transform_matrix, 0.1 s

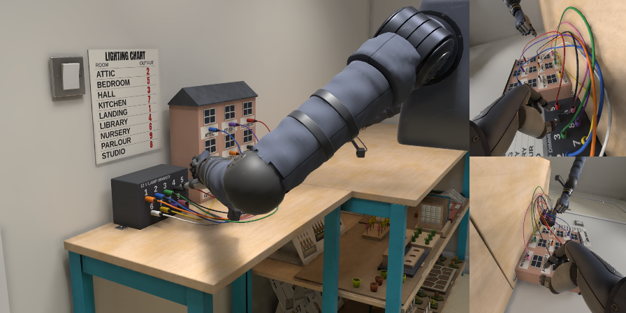R 574 -308 889, 88 11 -46, -5 99 14, 6, tips 15 32 124, 16 62 126, 6 44 74, -10 40 66, -21 39 60. L 621 138 874, 92 -4 -40, -4 98 -19, 10, tips 15 -28 124, 15 -64 126, 6 -44 75, -10 -40 66, -22 -39 60. Base. Camera -183 1057 1199, 57 -79 -21, -81 -58 -1
right matrix: -0.471 -0.054 0.880 0.574 0.095 0.989 0.112 -0.308 -0.877 0.137 -0.461 0.889; gripper: 0.006; thumb: 0.015 0.032 0.124; index: 0.016 0.062 0.126; middle: 0.006 0.044 0.074; ring: -0.010 0.040 0.066; little: -0.021 0.039 0.060
left matrix: -0.399 -0.044 0.916 0.621 -0.189 0.981 -0.035 0.138 -0.897 -0.188 -0.400 0.874; gripper: 0.010; thumb: 0.015 -0.028 0.124; index: 0.015 -0.064 0.126; middle: 0.006 -0.044 0.075; ring: -0.010 -0.040 0.066; little: -0.022 -0.039 0.060
base: 0.000 0.000 0.000

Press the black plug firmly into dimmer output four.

right matrix: -0.471 -0.055 0.881 0.574 0.095 0.989 0.112 -0.308 -0.877 0.137 -0.461 0.889; index: 0.015 0.062 0.126
left matrix: -0.400 -0.045 0.916 0.634 -0.190 0.981 -0.035 0.140 -0.897 -0.188 -0.401 0.866; gripper: 0.007; thumb: 0.015 -0.030 0.124; index: 0.016 -0.061 0.125; little: -0.021 -0.039 0.060
